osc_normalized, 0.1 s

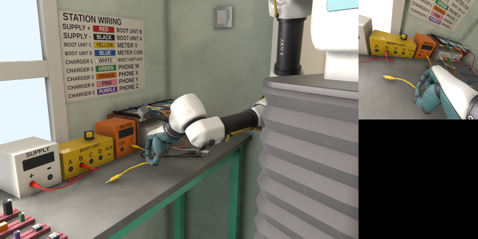R 261 -420 43, 26 -14 -96, -14 -98 10, 0, tips 17 38 107, 19 51 108, 6 45 63, -10 43 56, -22 42 51. Base. Camera 578 319 361, -48 -85 -23, -87 49 0

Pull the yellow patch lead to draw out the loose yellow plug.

[-0.037, 0.015, -0.059, 0.000, 0.000, 0.000, 1.00, 0.000, 0.000, 0.000, 0.000, 0.000, 0.000, 0.000, 0.000, 0.000, 0.000, 0.000, 0.000, 0.000, 0.000, 0.000, 0.000, 0.000, 0.000]
